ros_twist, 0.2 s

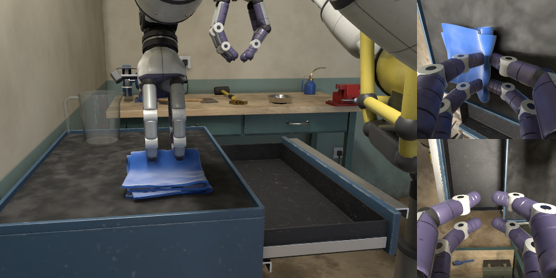R 501 -201 1216, -4 13 -99, 95 32 1, 20, tips 29 -23 234, 29 23 235, -29 23 235, -29 -23 234. L 629 163 1010, -15 43 -89, 28 -84 -46, 4, tips 29 15 232, 29 -14 232, -29 -17 233, -29 13 231. Camera 404 945 1242, 16 -96 -24, -99 -16 0

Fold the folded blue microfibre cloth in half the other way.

right_twist: {linear: {x: 0.001, y: 0.000, z: 0.000}, angular: {x: 0.00, y: 0.00, z: 0.00}}
right_gripper: {position: 0.020}
right_thumb: {thumb_x: 0.000, thumb_y: 0.000, thumb_z: 0.000}
right_index: {index_x: 0.000, index_y: 0.000, index_z: 0.000}
right_middle: {middle_x: 0.000, middle_y: 0.000, middle_z: 0.000}
right_ring: {ring_x: 0.000, ring_y: 0.000, ring_z: 0.000}
left_twist: {linear: {x: 0.003, y: -0.015, z: 0.120}, angular: {x: -0.39, y: -0.13, z: -0.01}}
left_gripper: {position: 0.000}
left_thumb: {thumb_x: 0.000, thumb_y: 0.000, thumb_z: 0.000}
left_index: {index_x: 0.000, index_y: 0.000, index_z: 0.000}
left_middle: {middle_x: 0.000, middle_y: 0.000, middle_z: 0.000}
left_ring: {ring_x: 0.000, ring_y: 0.000, ring_z: 0.000}
